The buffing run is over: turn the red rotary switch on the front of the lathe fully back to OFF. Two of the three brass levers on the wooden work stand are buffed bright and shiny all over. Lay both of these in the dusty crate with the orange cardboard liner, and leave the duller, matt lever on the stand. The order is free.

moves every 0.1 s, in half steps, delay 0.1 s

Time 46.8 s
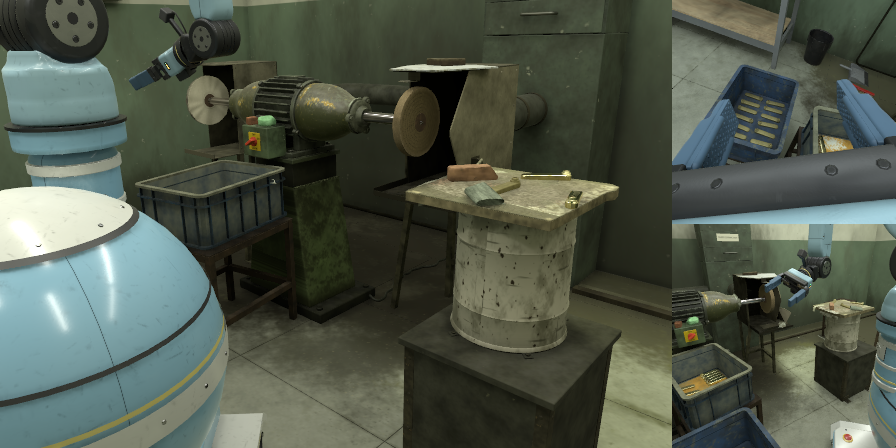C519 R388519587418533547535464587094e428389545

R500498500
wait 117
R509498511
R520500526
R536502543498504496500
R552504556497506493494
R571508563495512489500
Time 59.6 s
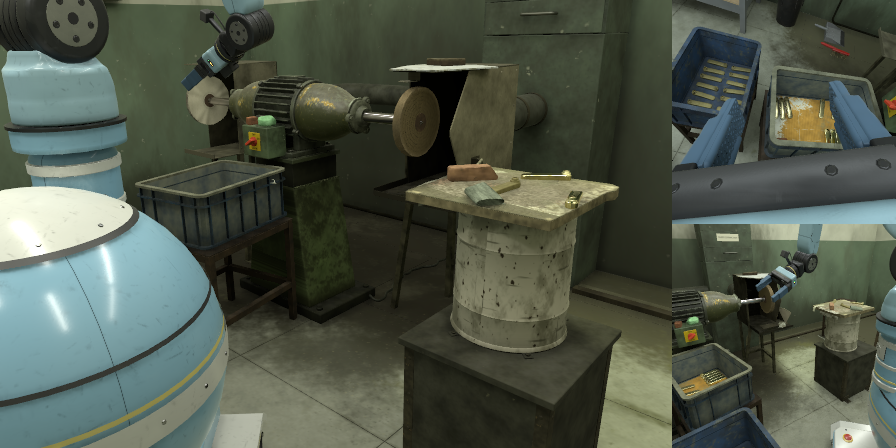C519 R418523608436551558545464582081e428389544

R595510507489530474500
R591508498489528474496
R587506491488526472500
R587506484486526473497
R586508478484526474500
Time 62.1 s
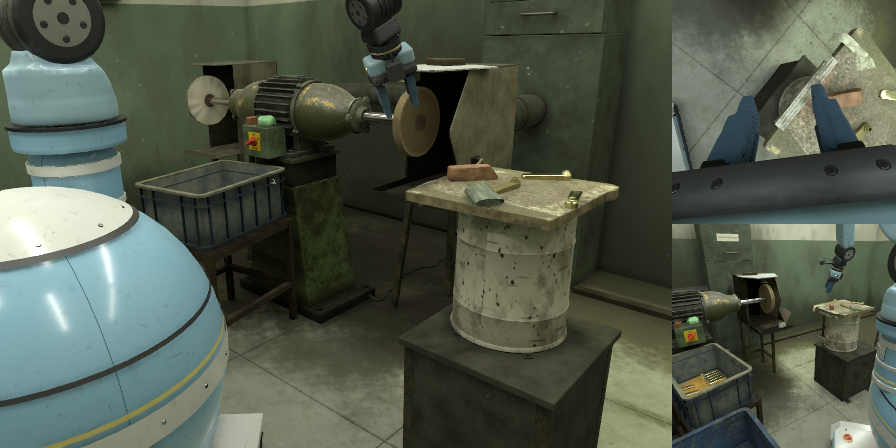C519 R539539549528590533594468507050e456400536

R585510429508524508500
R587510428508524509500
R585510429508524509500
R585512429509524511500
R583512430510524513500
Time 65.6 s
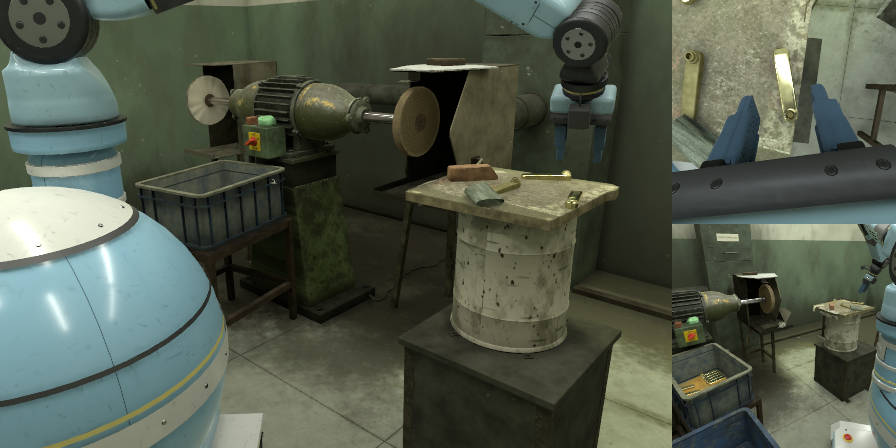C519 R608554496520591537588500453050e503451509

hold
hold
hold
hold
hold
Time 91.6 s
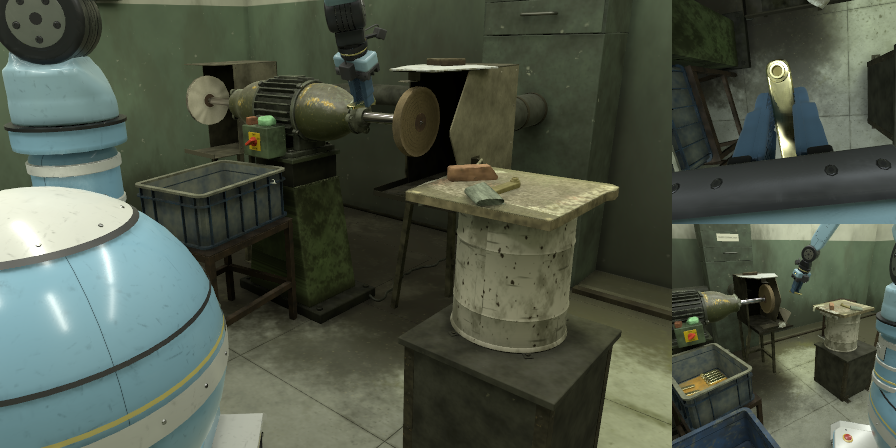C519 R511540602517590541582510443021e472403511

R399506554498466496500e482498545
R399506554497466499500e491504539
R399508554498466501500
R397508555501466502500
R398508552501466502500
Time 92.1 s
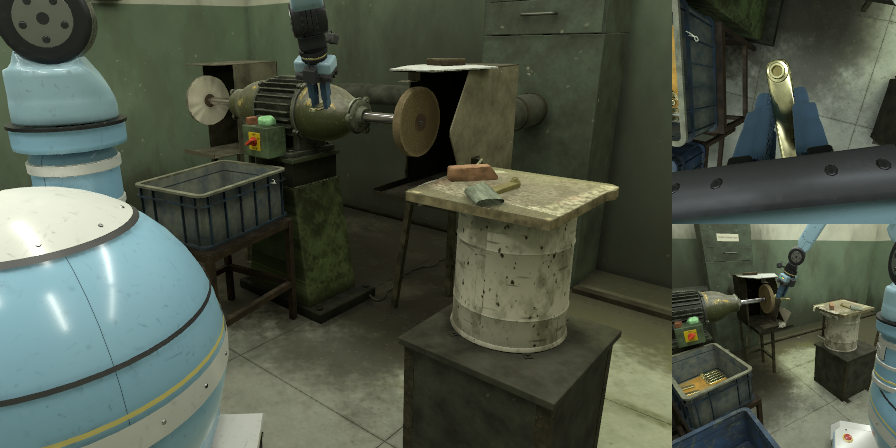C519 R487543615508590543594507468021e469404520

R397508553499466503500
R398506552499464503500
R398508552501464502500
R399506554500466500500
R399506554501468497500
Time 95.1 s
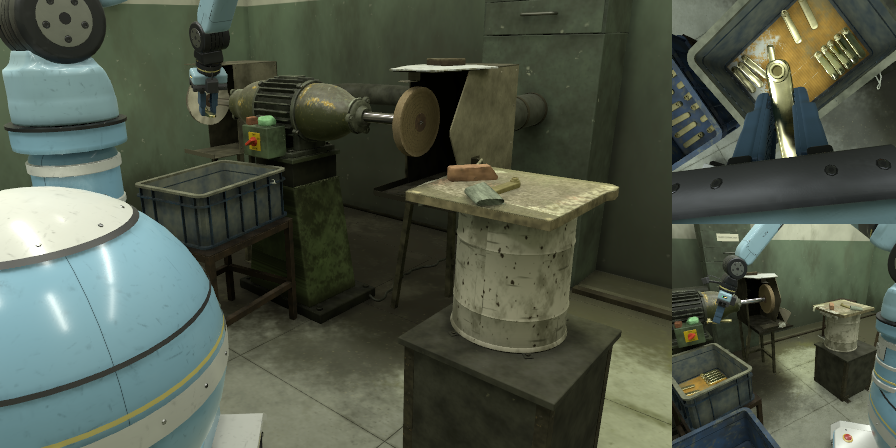C519 R404551659480591538589500546021e456423564

hold
hold
hold
hold
hold
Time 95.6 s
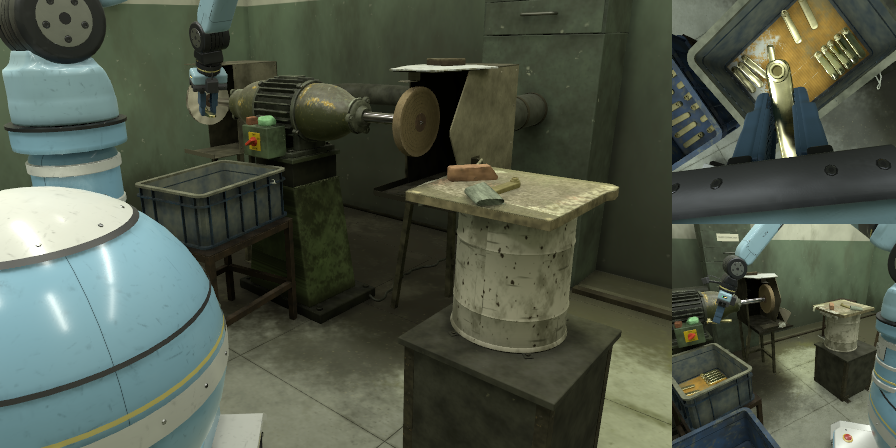C519 R404551659480591538589500546021e456423564

hold
hold
hold
hold
hold
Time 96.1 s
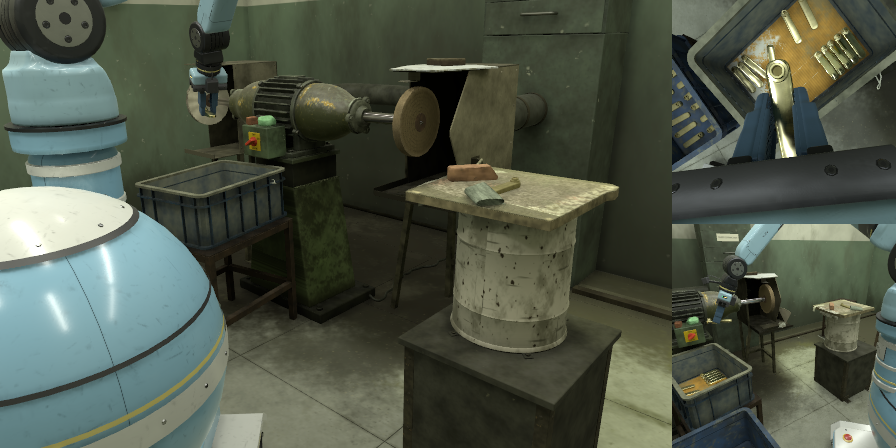C519 R404551659480591538589500546021e456423564

hold
hold
hold
R498510505
R496528511
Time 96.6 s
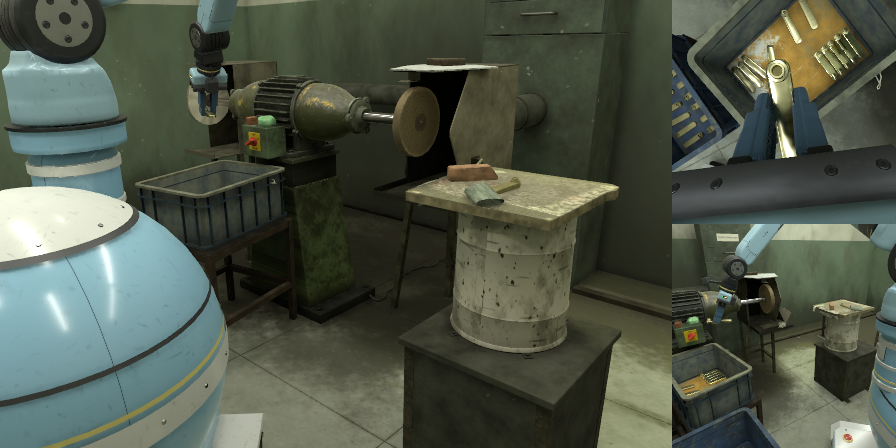C519 R404551659480591538589500546021e456423564

R492550517
R489566520
R485584526
R484594529
R483598531
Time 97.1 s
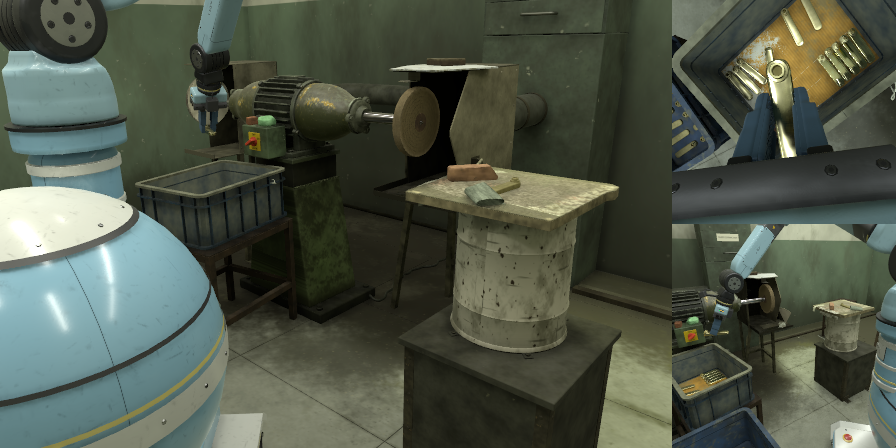C519 R402567664480591537589501546021e451433575

R483600531
R485600530
R485600530
R485600530
R486602528
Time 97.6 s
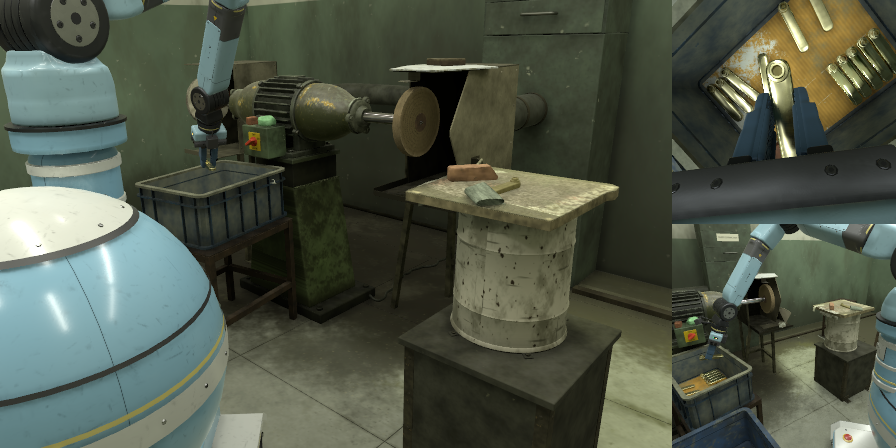C519 R397595672480591537589501546021e441453591

R488602527
R488602527
R489598524
R490592522
R493576518502500499500
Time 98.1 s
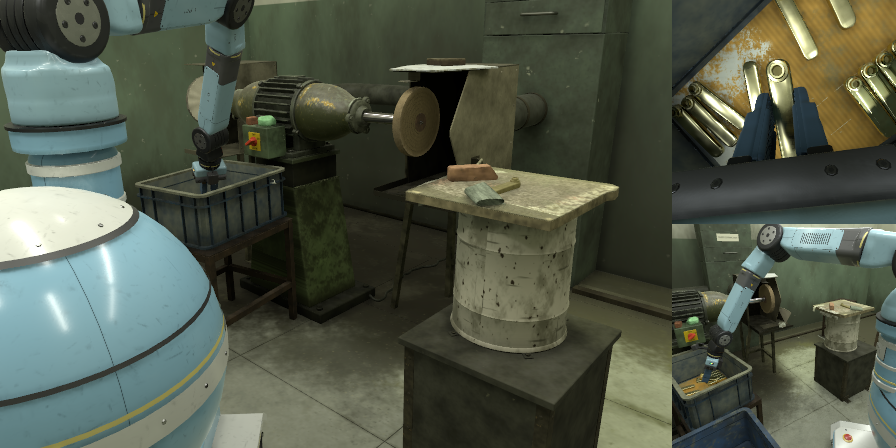C519 R393626680480591537589501546021e434485601

R496560515
R496540511
R500526504
R497514503
R499512503500500500515
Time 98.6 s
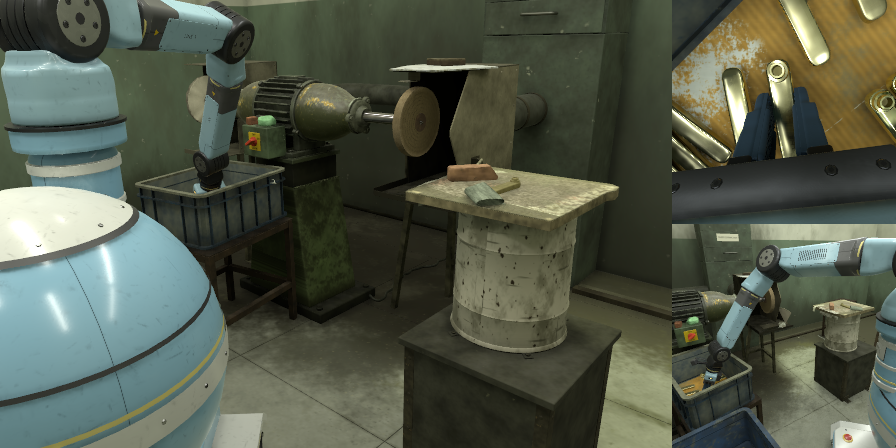C519 R392640683481591538589500546021e432498601

R500506500500500500511
hold
hold
hold
R500496500
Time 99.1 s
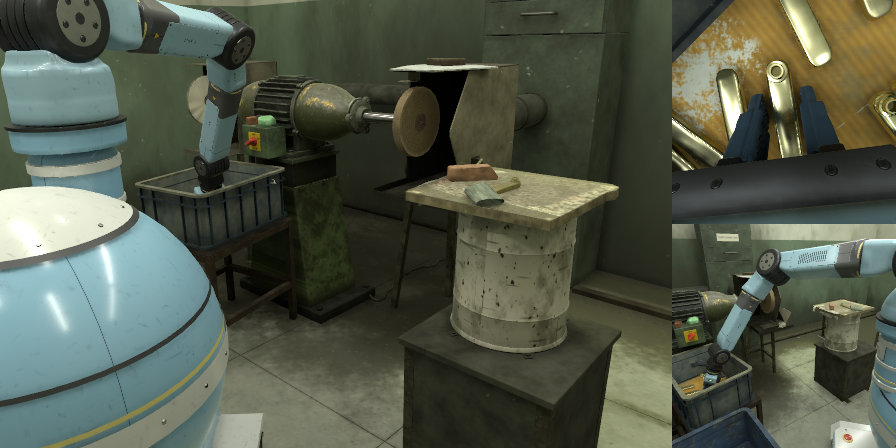C519 R392642683480591538589500546032e433499601

hold
hold
hold
R501480497
R501460497
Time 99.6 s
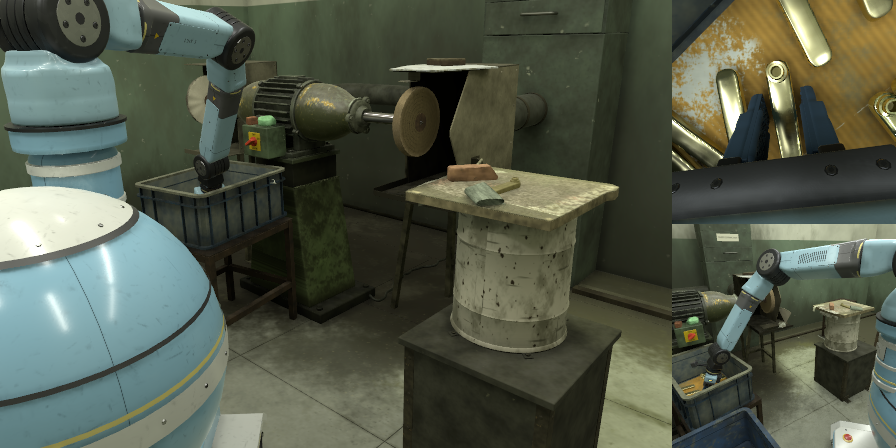C519 R392642683480591538589500546032e433499601

R502436495
R505424491499498498500
R509422492498494486500e480414504
R511432491495488474500e451414512
R508444494496484465500e431424517
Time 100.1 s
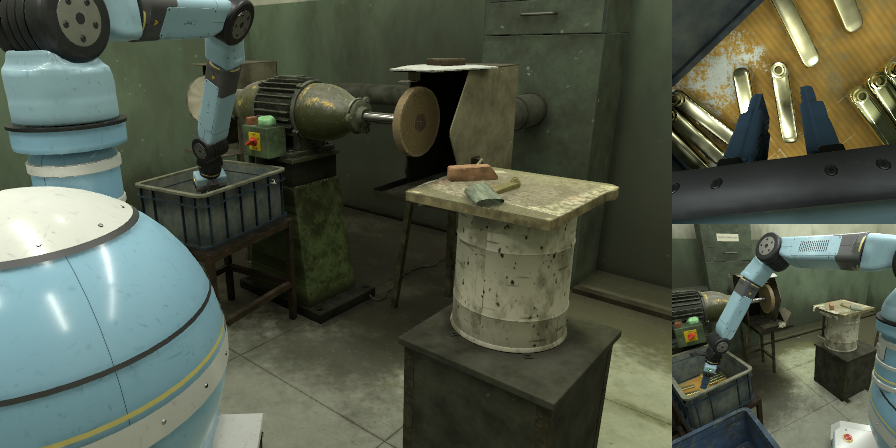C519 R393625682486592537587494549032e428478602

R514454496498484464500e426438515
R510456498499484463500e419444513
R512454497501484462500e420448511
R511454500504484463500
R512454502506486463500
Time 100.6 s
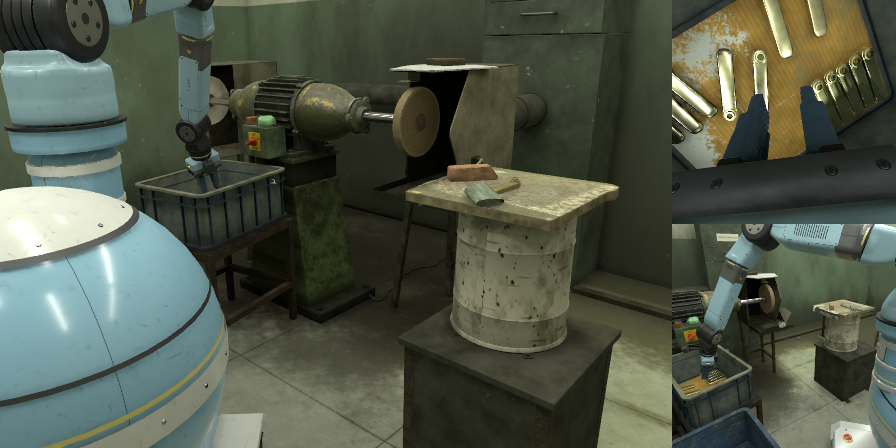C519 R396614681508593536575471560032e412465605

R512452503510486463500
R511450504511484465500
R511450506514482466500
R511450506514482468500
R512450508515480470500
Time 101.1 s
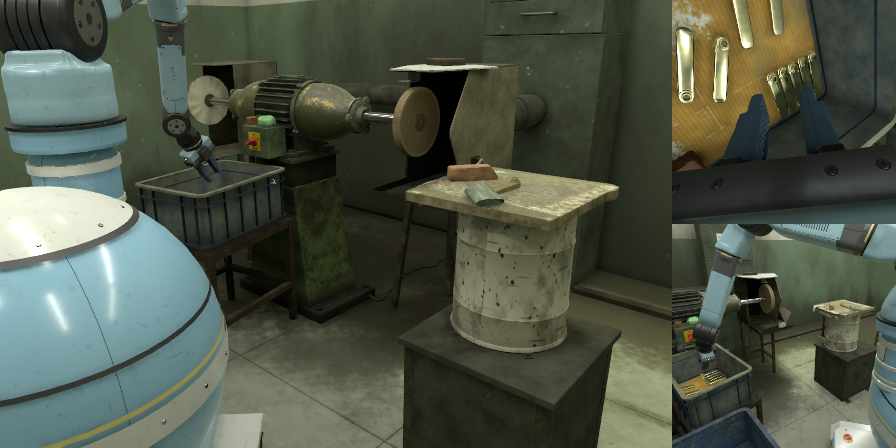C519 R399602682531583547551444565032e397456605

R513448510518480471500
R511450510519478474500e502486495
R512454512518476475500
R515454515518474477500
R514456518519472479500
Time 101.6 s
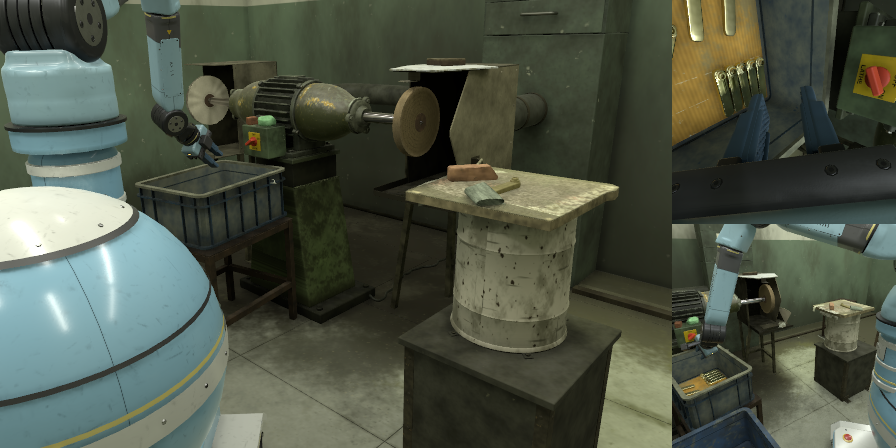C519 R403590685539565566522425562032e394451603

R519460520517472480500
R519466524517470480500
R520472526516468482500
R520478526514466483500
R522484525513466484500
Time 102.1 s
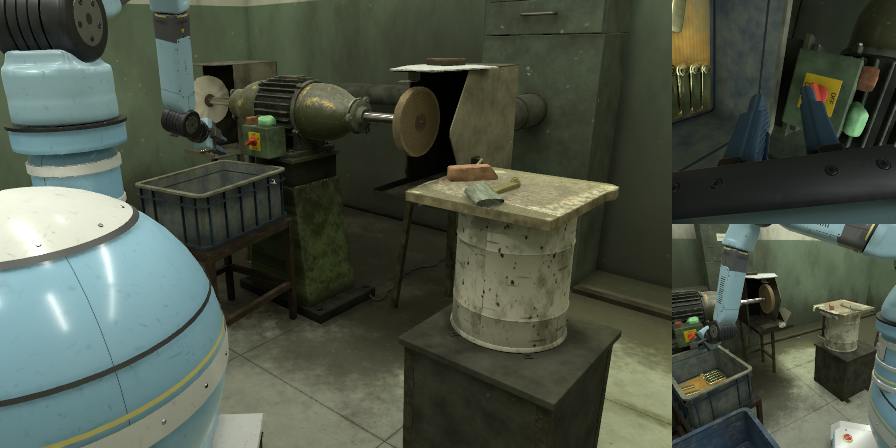C519 R408581692526545585488414549032e401451603

R520490526511466484500
R518494527508470488500
R517498525507474491500
R517502525504482494500
R517502523502488495500
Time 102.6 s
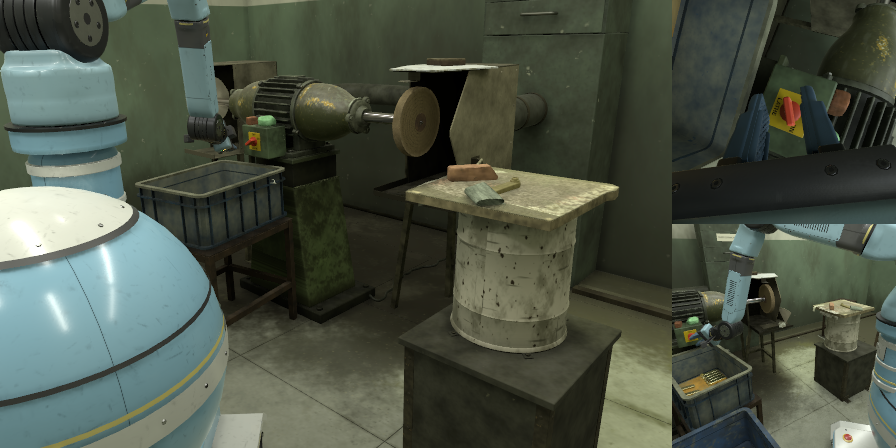C519 R412580699508536593467413537032e409455603

R508500514
hold
hold
R502494499
hold
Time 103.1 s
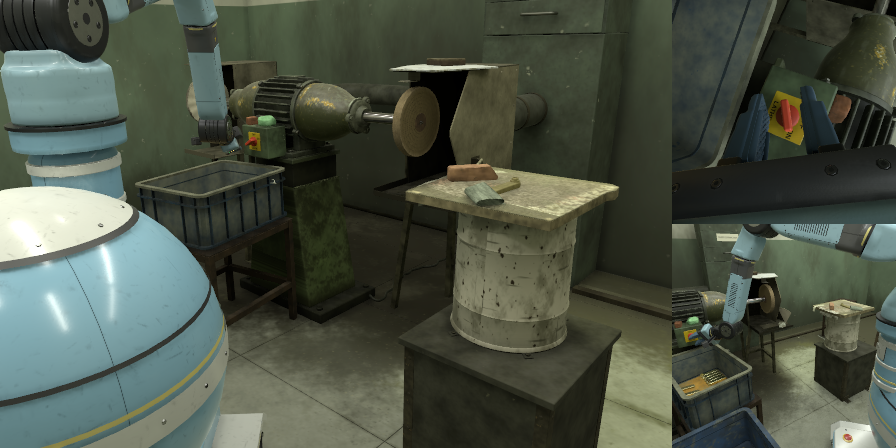C519 R414581702504535593463414534032e412458603

hold
hold
hold
hold
hold
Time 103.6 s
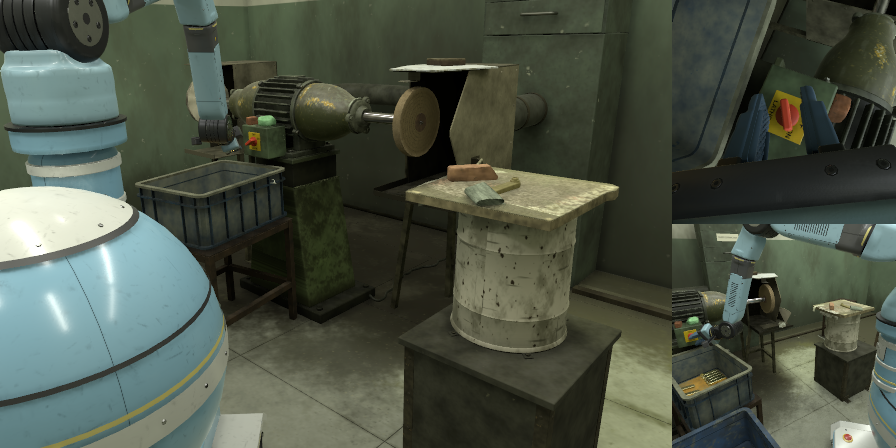C519 R414581702504535593463414534032e412458603

hold
hold
hold
hold
hold
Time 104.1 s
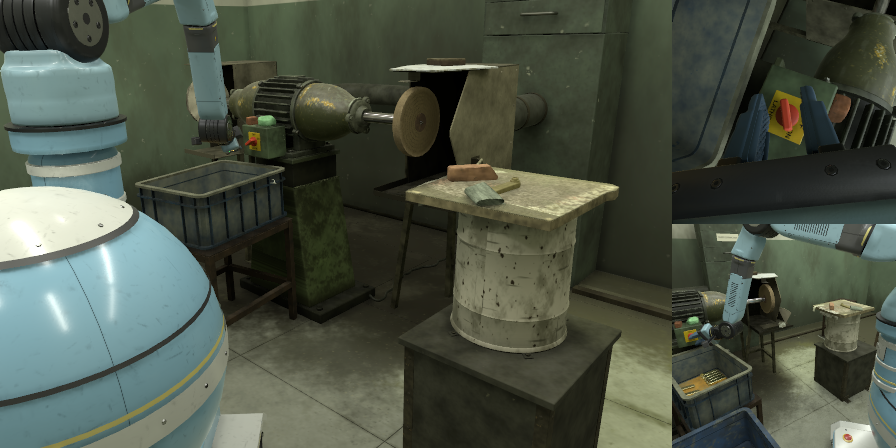C519 R414581702504535593463414534032e412458603

hold
hold
hold
hold
R507496506
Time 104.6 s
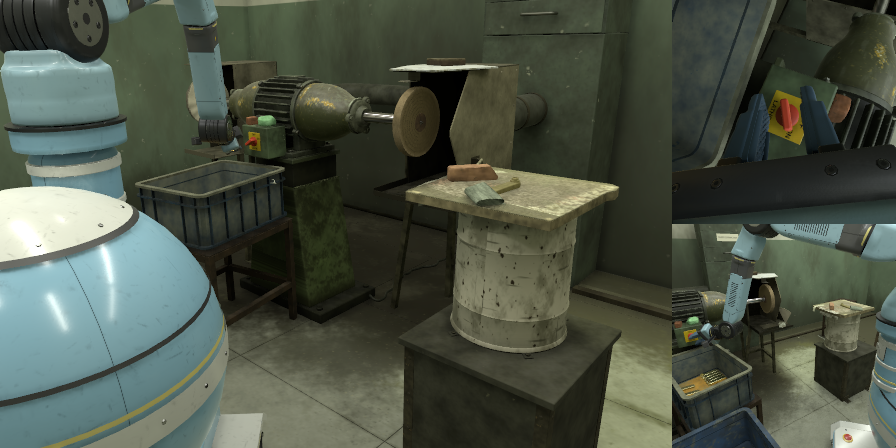C519 R414581702504535593463414534032e412458603

R513500516
R522504525
R525504533
R525504533
R521502528
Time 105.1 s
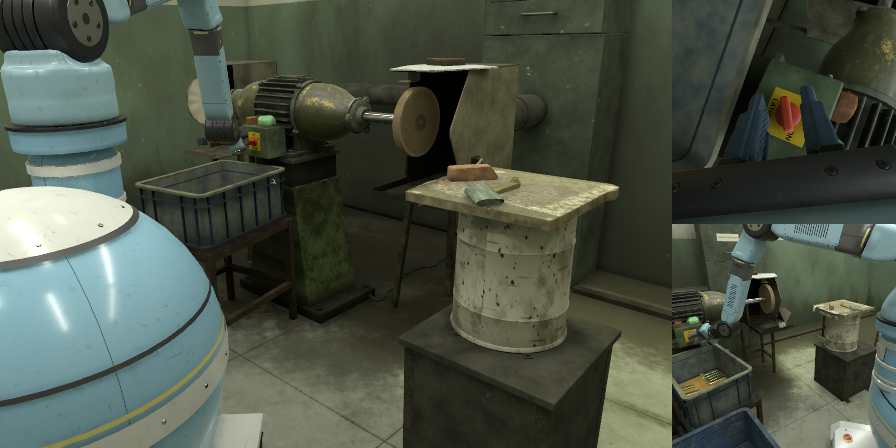C519 R419582707504535593463414534032e414461603

R517498523
R513498516
R508498508
hold
hold
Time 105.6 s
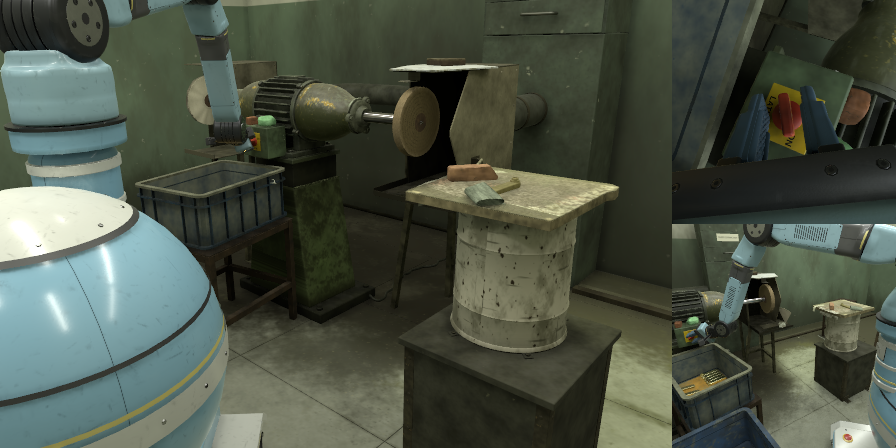C519 R423583713504535593463414534032e416465604

R499494498500500500468
hold
hold
hold
R500496500
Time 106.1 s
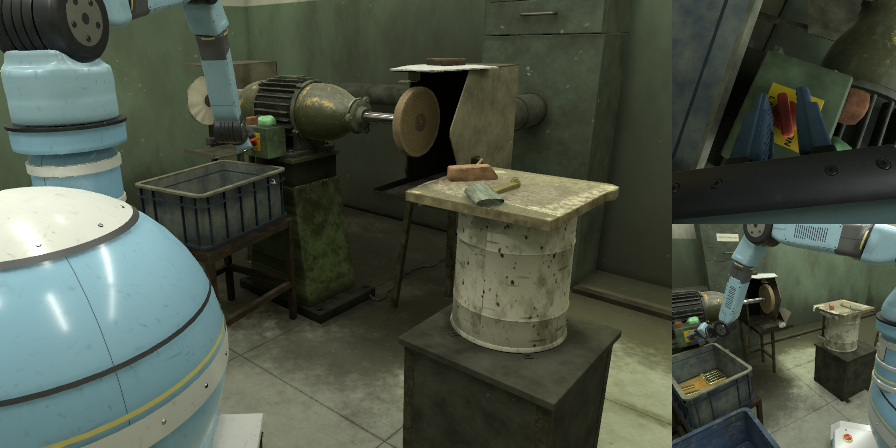C519 R422583713504536593463414535015e416465604

hold
hold
hold
hold
hold
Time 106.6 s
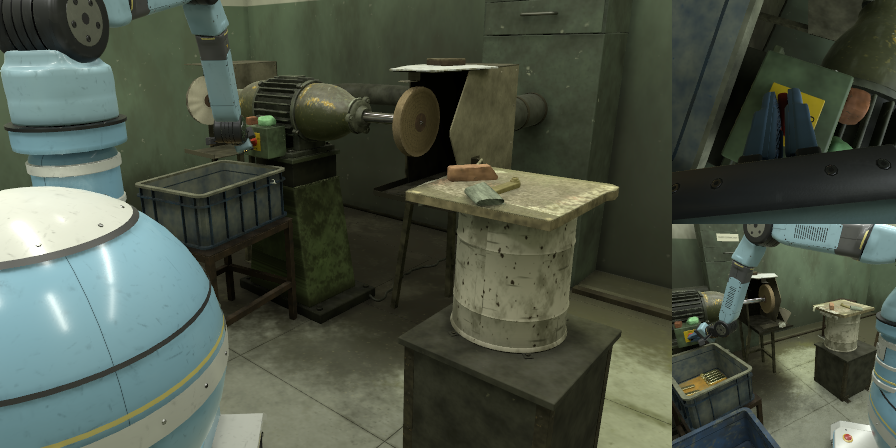C519 R422583713504536593463414535010e416465604

hold
R500496500496500495500
R500496500491500489500
R500498500484500483500
R502498499477500477500
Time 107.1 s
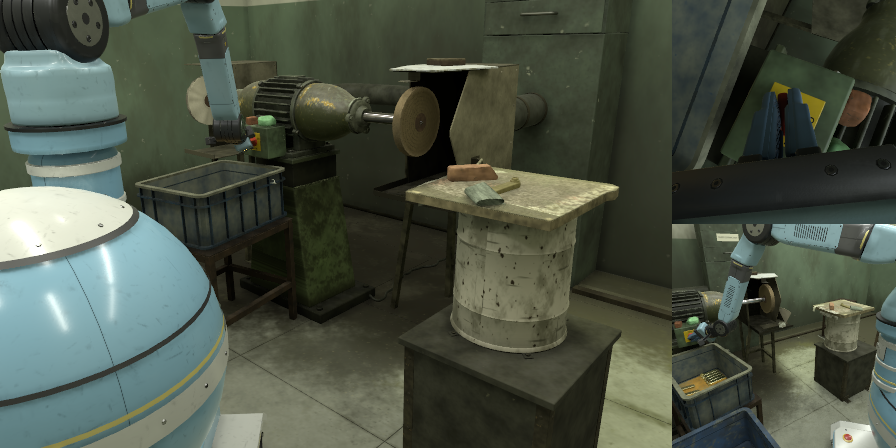C519 R422583713506538592460416537010e414464604

R502500499476500473500
R501500497474500474500
R501500497474500474500
R503500497473500472500
R503500497473500472500
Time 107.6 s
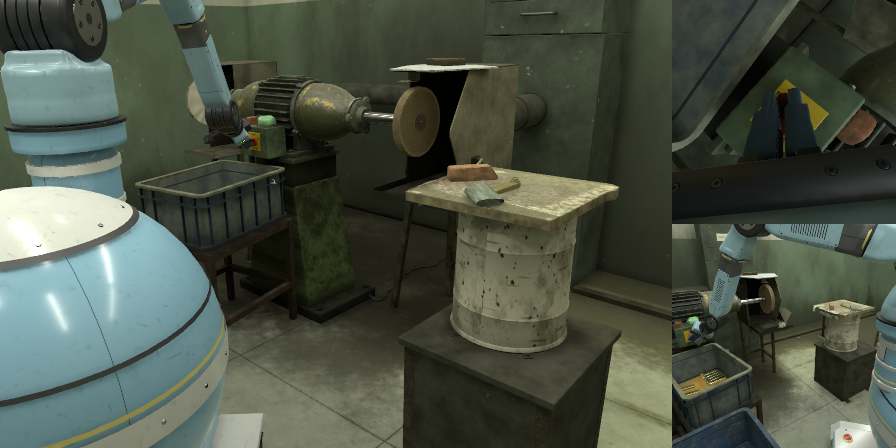C519 R423584713517555582444437554010e397459605

R503500497476500473500
R503500497476500473500
R505500496476500473500
R505500496475500472500
R505500496475500472500
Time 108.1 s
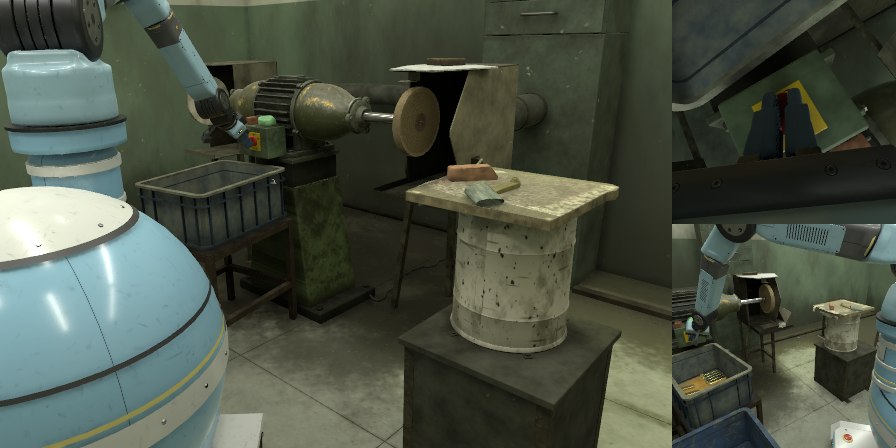C519 R423584712532567567432467565010e372462606

R505500496476500473500
R505500496476500475500
R505498496482500479500
R505498496487500486522
hold
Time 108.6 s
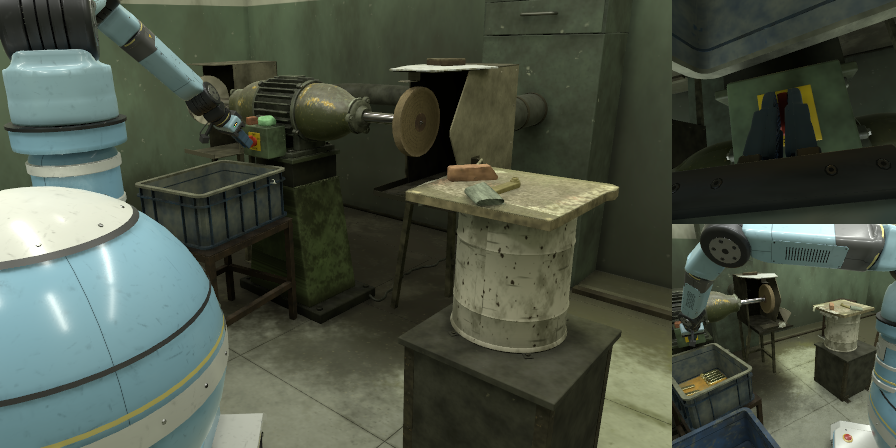C519 R424584712548571551427499569010e350477604

hold
hold
hold
hold
hold
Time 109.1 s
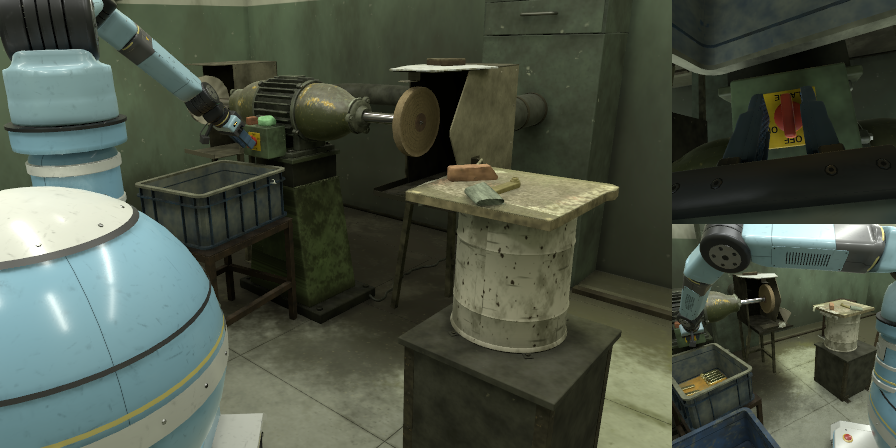C519 R424585711549571550428501569032e350478604

hold
hold
hold
R492490491500500500505
R481482482500500500513
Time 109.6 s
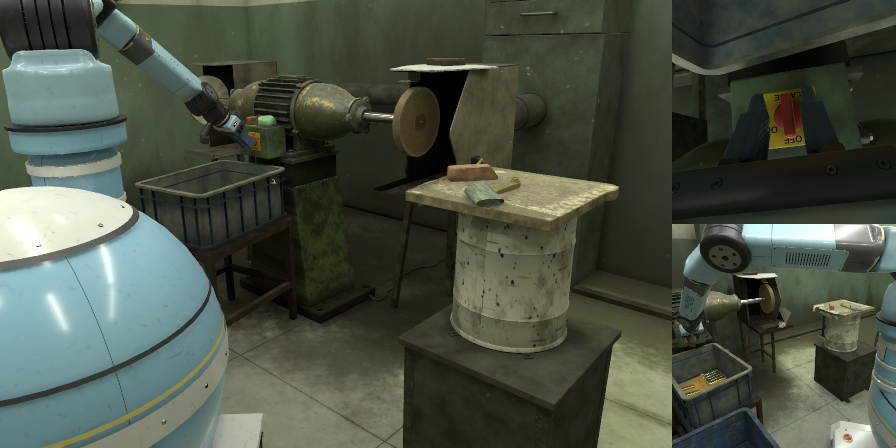C519 R424585711549571550428502569032e349477604

R470470471
R465464463500500500520
R460456458
R459454455500500500506
R460454456
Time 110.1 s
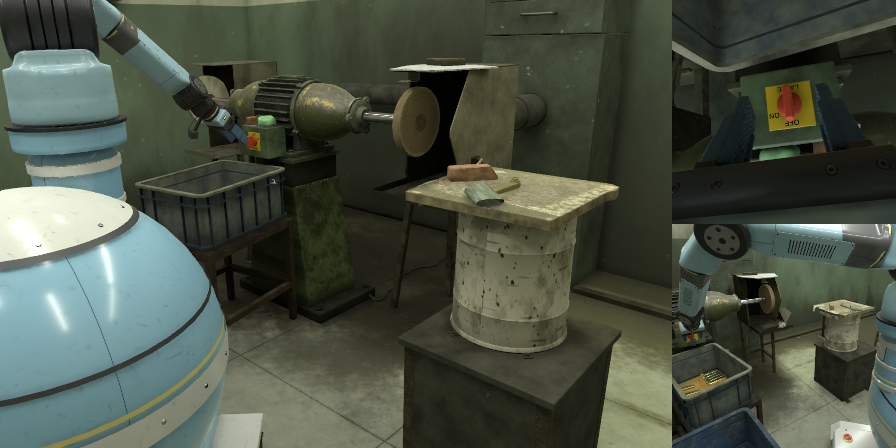C519 R415577702549571551427501569059e339465598

R465458463
R473466472
R481476480
R492486491
hold
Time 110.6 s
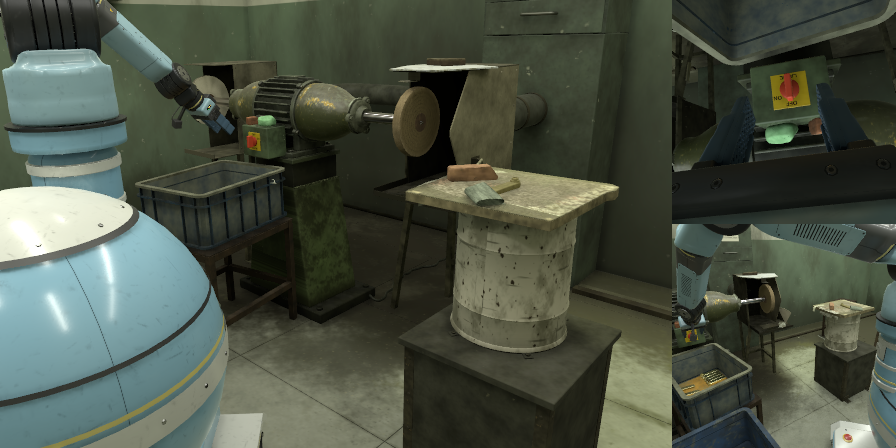C519 R408569695549571551427501569059e332457592

hold
hold
R499496498
hold
hold
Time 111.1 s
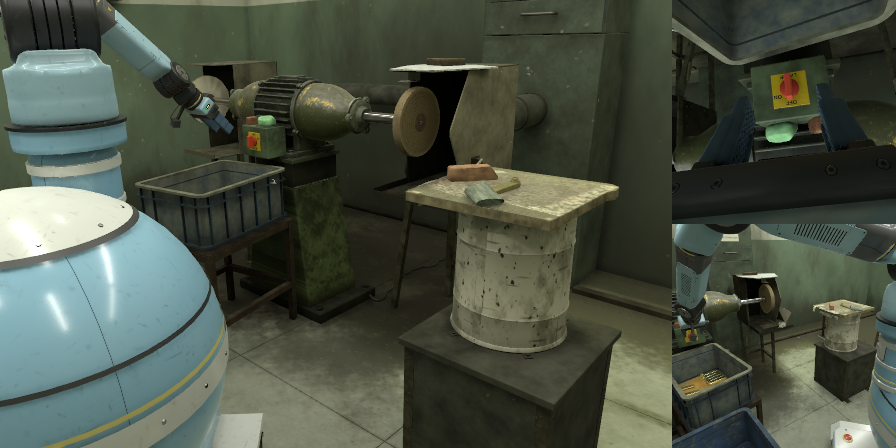C519 R408569695549571551427501569059e332457592

hold
hold
hold
hold
hold
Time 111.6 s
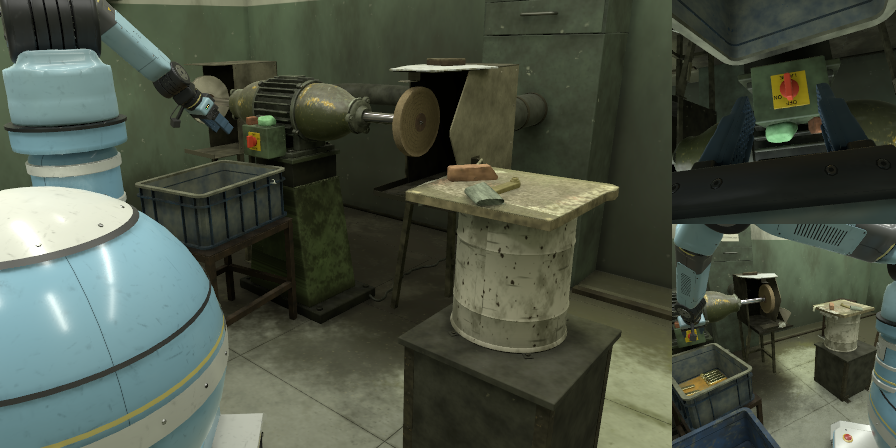C519 R408569695549571551427502569059e332457592

hold
hold
hold
hold
hold
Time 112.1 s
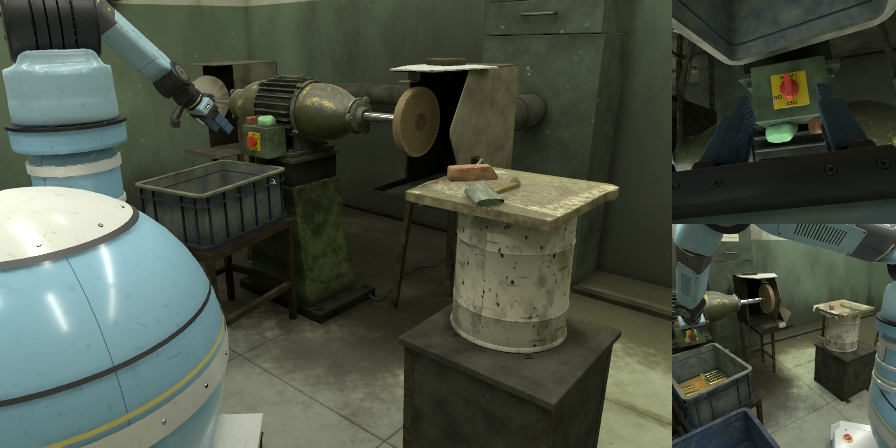C519 R408569695549571551427502569059e332457592

hold
hold
hold
hold
hold
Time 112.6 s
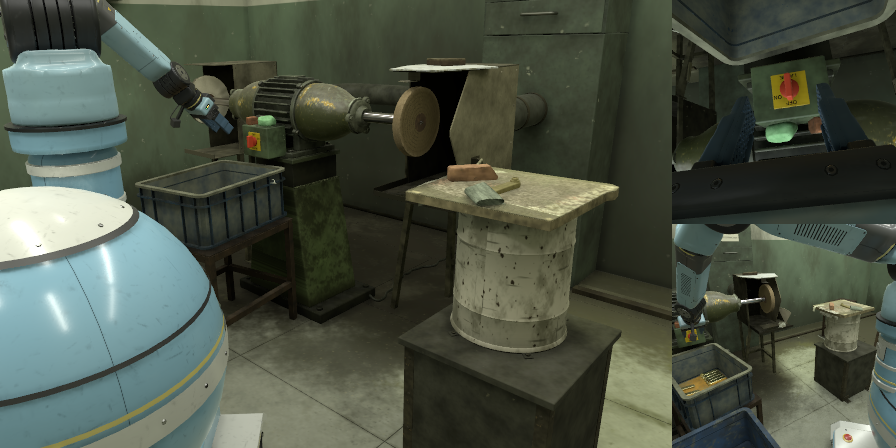C519 R408569695549571551427502569059e332457592

hold
hold
hold
hold
hold
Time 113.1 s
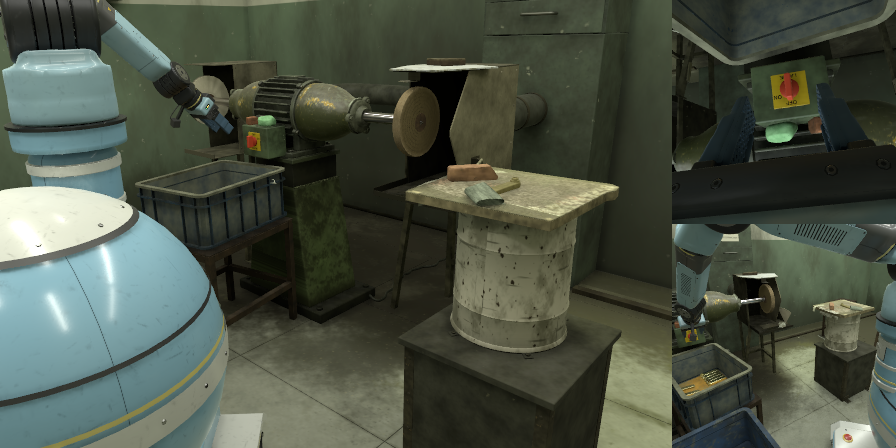C519 R408569695549571551427502569059e332457592

hold
hold
hold
hold
hold
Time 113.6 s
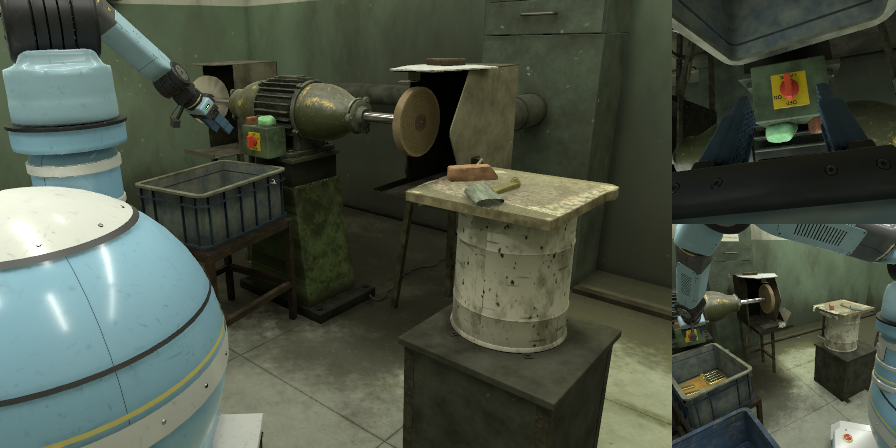C519 R408569695549571551427502569059e332457592

done
